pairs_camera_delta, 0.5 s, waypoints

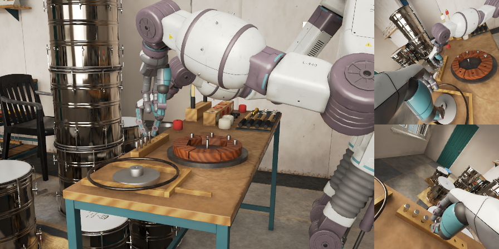R -136 25 1328, -1 97 22, -94 -8 32, 4, tips 22 44 153, 34 67 155, 8 69 155. L -81 -44 987, 0 97 22, 33 21 -92, 50, tips 21 -23 153, 29 -93 154, 6 -93 154. Camera 390, 1 -98 -22

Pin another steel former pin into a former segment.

R: position x=+16 y=-40 z=-17 rotation rx=+0.0 ry=+0.0 rz=-0.1 grip=-4 thumb thumb_x=+1 thumb_y=+11 thumb_z=-3 index index_x=-1 index_y=-4 index_z=-1 middle middle_x=+0 middle_y=-6 middle_z=-3 | L: position x=+0 y=+0 z=+0 grip=+1 thumb thumb_x=+0 thumb_y=+0 thumb_z=+0 index index_x=+0 index_y=+1 index_z=+0 middle middle_x=+0 middle_y=+0 middle_z=+0
